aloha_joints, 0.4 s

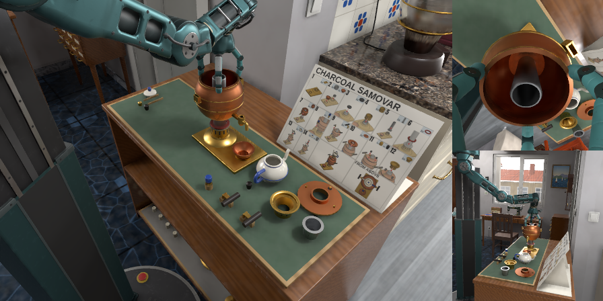R joints -76 48 50 40 -98 93, 141 541 267, 1 0 -100, 98 -19 1, 117, tips 0 -69 153, 57 33 153, -57 33 153. Torso joints 841. Base. Camera 475 -305 778, -26 70 -67, 94 35 0
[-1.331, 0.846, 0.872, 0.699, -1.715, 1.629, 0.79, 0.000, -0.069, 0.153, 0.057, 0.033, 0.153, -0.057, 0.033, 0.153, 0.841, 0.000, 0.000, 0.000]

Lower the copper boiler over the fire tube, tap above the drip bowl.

[-1.331, 0.851, 0.739, 0.690, -1.614, 1.546, 0.69, -0.001, -0.031, 0.150, 0.007, 0.011, 0.142, -0.005, 0.004, 0.140, 0.841, 0.000, 0.000, 0.000]
